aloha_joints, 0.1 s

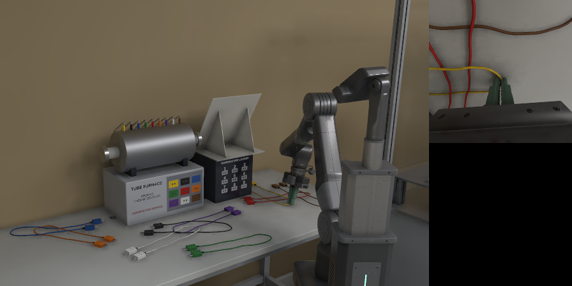R joints -11 37 85 15 66 -125, 516 78 18, -17 20 -96, -78 -63 0, 3. Torso joints 330. Base. Camera -1393 466 781, 97 -3 -25, -2 -100 1
[-0.194, 0.649, 1.485, 0.258, 1.146, -2.178, 0.03, 0.330, 0.000, 0.000, 0.000]

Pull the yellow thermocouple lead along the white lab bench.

[-0.152, 0.612, 1.545, 0.251, 1.133, -2.220, 0.00, 0.330, 0.000, 0.000, 0.000]
